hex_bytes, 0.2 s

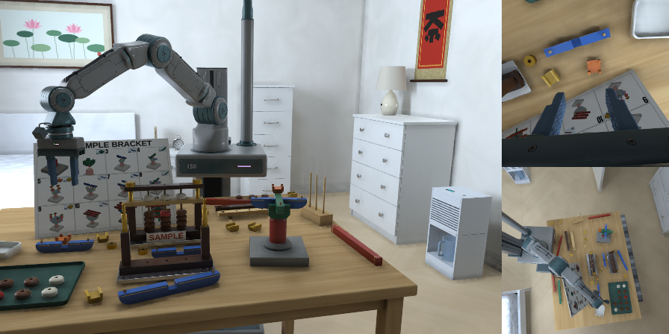R -515 272 1118, 0 100 0, -100 0 5, 49. Base. Camera 1217, 0 20 98, 100 -1 0

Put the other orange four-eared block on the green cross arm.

7EA899A0A7F17F57FF95C800800800
